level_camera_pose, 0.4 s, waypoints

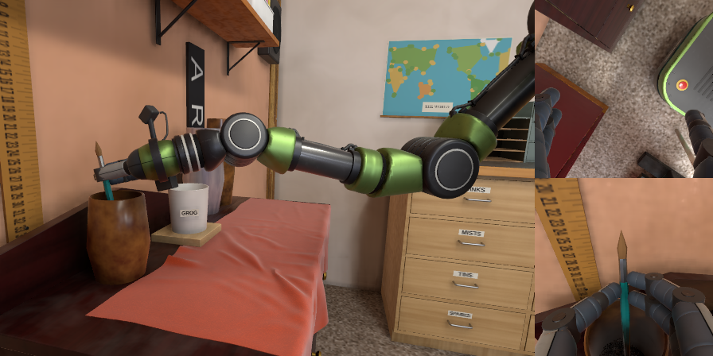R -265 89 532, -88 27 39, 39 -4 92, 5, tips 0 -11 146, 12 12 147, -12 11 147. L 187 511 222, -13 99 11, 96 9 26, 126, tips 0 75 145, 12 -74 147, -12 -74 147. Camera 1164, 0 16 99, 100 -3 0
R434522383412527539539496592005t500500500i500500500m500500500 L547628306487599511596509526126t500500500i500500500m500500500

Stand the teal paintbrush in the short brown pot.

R434524383412528538539495592000t500511496i500492497m500492497 L547628306487599511596510526126
